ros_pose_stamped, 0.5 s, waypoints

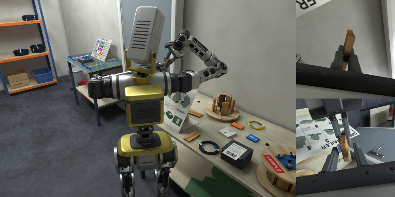R 380 -221 1216, 50 29 -82, 71 41 57, 36. L 406 -204 1169, 50 -87 0, 71 41 57, 11. Base. Camera -932 86 1620, 88 -11 -46, -13 -99 -2
right_pose: {position: {x: 0.3801, y: -0.2206, z: 1.2157}, orientation: {x: 0.478, y: 0.825, z: 0.260, w: 0.150}}
right_gripper: {position: 0.0362}
left_pose: {position: {x: 0.4057, y: -0.2045, z: 1.1695}, orientation: {x: 0.521, y: 0.479, z: -0.154, w: 0.690}}
left_gripper: {position: 0.0114}
base: {forward: 0.0000, left: 0.0000, turn_left: 0.000}

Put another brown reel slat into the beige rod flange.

right_pose: {position: {x: 0.3798, y: -0.2208, z: 1.2132}, orientation: {x: 0.477, y: 0.826, z: 0.261, w: 0.150}}
left_pose: {position: {x: 0.4057, y: -0.2044, z: 1.1693}, orientation: {x: 0.521, y: 0.478, z: -0.153, w: 0.690}}
left_gripper: {position: 0.0002}
